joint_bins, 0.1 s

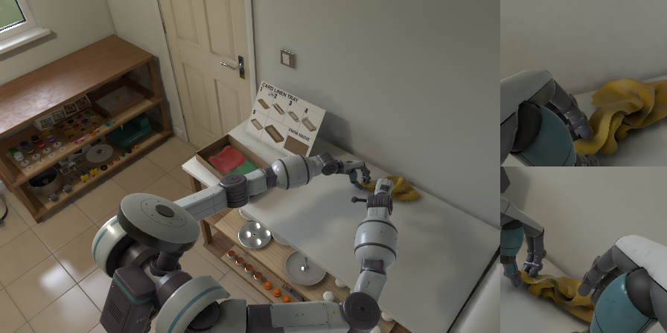R joints 115 45 -77 75 64 -37 21, 1031 -263 919, 36 11 -93, 89 27 37, 50, tips 21 23 153, 30 93 155, 6 93 154. L joints 114 -3 -74 23 72 -33 34, 1124 -121 826, 16 -46 -87, -99 -4 -16, 22, tips 22 -37 153, 30 -79 154, 6 -79 155. Torso joints 306. Base. Camera -128 -746 2293, 47 53 -71, 71 -70 -6

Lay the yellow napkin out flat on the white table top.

128 128 128 128 128 128 128 106 128 128 128 128 128 128 128 128 128 128 129 128 129 127 128 129 32 128 127 128 128 129 128 128 129 128 128 128 128 128
